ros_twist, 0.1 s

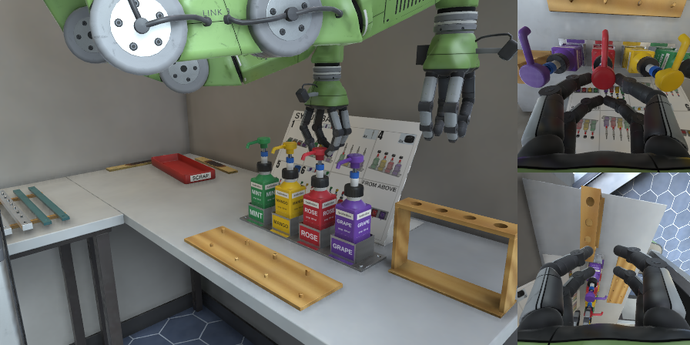R 569 -304 1101, 0 0 -100, -95 -30 0, 29, tips 18 -22 147, 18 22 147, -18 23 147, -18 -22 147. L 569 -18 1024, 0 0 -100, -14 99 0, 28, tips 18 21 147, 18 -23 146, -18 -6 142, -18 6 142. Base. Camera -41 -700 1220, 51 82 -27, 84 -54 -3

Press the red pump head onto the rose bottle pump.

right_twist: {linear: {x: 0.000, y: 0.000, z: 0.000}, angular: {x: 0.00, y: 0.00, z: 0.00}}
right_gripper: {position: 0.029}
right_thumb: {thumb_x: 0.000, thumb_y: 0.000, thumb_z: 0.000}
right_index: {index_x: 0.000, index_y: 0.000, index_z: 0.000}
right_middle: {middle_x: 0.000, middle_y: 0.000, middle_z: 0.000}
right_ring: {ring_x: 0.000, ring_y: 0.000, ring_z: 0.000}
left_twist: {linear: {x: 0.010, y: 0.005, z: 0.009}, angular: {x: 0.00, y: 0.00, z: 0.00}}
left_gripper: {position: 0.030}
left_thumb: {thumb_x: 0.000, thumb_y: 0.019, thumb_z: 0.001}
left_index: {index_x: 0.000, index_y: 0.000, index_z: 0.000}
left_middle: {middle_x: 0.000, middle_y: -0.013, middle_z: 0.004}
left_ring: {ring_x: 0.000, ring_y: 0.017, ring_z: 0.002}
cmd_vel: {linear: {x: 0.000, y: 0.000}, angular: {z: 0.00}}
